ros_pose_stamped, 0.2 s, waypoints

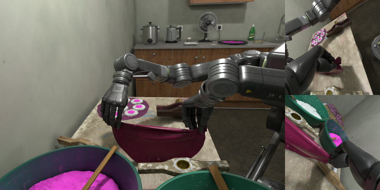R 717 -365 147, 23 -1 -97, 70 70 16, 0, tips 16 37 125, 22 51 126, 4 49 126, -12 47 122, -27 49 109. L 525 -169 147, 0 0 -100, 42 91 0, 0, tips 16 -39 126, 21 -52 126, 4 -49 127, -13 -47 122, -27 -49 109. Camera 1009 139 476, -59 -72 -36, -77 64 -3
right_pose: {position: {x: 0.7174, y: -0.3653, z: 0.1473}, orientation: {x: 0.387, y: 0.915, z: 0.043, w: 0.108}}
right_gripper: {position: 0.0000}
right_thumb: {thumb_x: 0.0158, thumb_y: 0.0371, thumb_z: 0.1252}
right_index: {index_x: 0.0216, index_y: 0.0509, index_z: 0.1257}
right_middle: {middle_x: 0.0036, middle_y: 0.0485, middle_z: 0.1262}
right_ring: {ring_x: -0.0124, ring_y: 0.0475, ring_z: 0.1220}
right_little: {little_x: -0.0271, little_y: 0.0486, little_z: 0.1094}
left_pose: {position: {x: 0.5254, y: -0.1687, z: 0.1473}, orientation: {x: 0.216, y: 0.976, z: 0.001, w: 0.000}}
left_gripper: {position: 0.0000}
left_thumb: {thumb_x: 0.0157, thumb_y: -0.0385, thumb_z: 0.1257}
left_index: {index_x: 0.0212, index_y: -0.0522, index_z: 0.1261}
left_middle: {middle_x: 0.0042, middle_y: -0.0494, middle_z: 0.1268}
left_ring: {ring_x: -0.0127, ring_y: -0.0474, ring_z: 0.1219}
left_little: {little_x: -0.0272, little_y: -0.0492, little_z: 0.1092}

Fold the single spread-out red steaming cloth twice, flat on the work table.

right_pose: {position: {x: 0.6956, y: -0.3875, z: 0.1420}, orientation: {x: 0.387, y: 0.916, z: 0.040, w: 0.097}}
right_thumb: {thumb_x: 0.0156, thumb_y: 0.0479, thumb_z: 0.1219}
right_index: {index_x: 0.0205, index_y: 0.0430, index_z: 0.1226}
right_middle: {middle_x: 0.0041, middle_y: 0.0448, middle_z: 0.1244}
right_ring: {ring_x: -0.0124, ring_y: 0.0474, ring_z: 0.1220}
left_pose: {position: {x: 0.5034, y: -0.1908, z: 0.1419}, orientation: {x: 0.216, y: 0.976, z: -0.007, w: -0.002}}
left_thumb: {thumb_x: 0.0157, thumb_y: -0.0510, thumb_z: 0.1219}
left_index: {index_x: 0.0201, index_y: -0.0462, index_z: 0.1235}
left_middle: {middle_x: 0.0046, middle_y: -0.0445, middle_z: 0.1244}
left_ring: {ring_x: -0.0126, ring_y: -0.0466, ring_z: 0.1216}
left_little: {little_x: -0.0271, little_y: -0.0491, little_z: 0.1092}
